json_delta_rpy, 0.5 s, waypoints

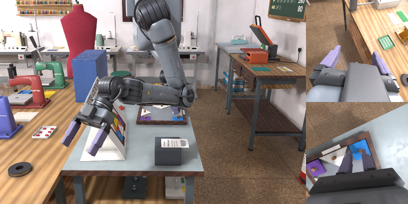R -147 -127 902, -25 12 -96, 39 92 2, 30. L 306 564 1096, 49 59 -64, 77 -64 0, 94. Base. Camera 202 1301 1489, -14 -93 -34, -99 15 0

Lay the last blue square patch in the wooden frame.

{"right": {"position": {"x": 41.7, "y": -184.1, "z": 9.3}, "rotation": {"roll": 0.4, "pitch": -5.9, "yaw": 27.3}}, "left": {"position": {"x": -0.1, "y": -0.4, "z": -0.2}}}
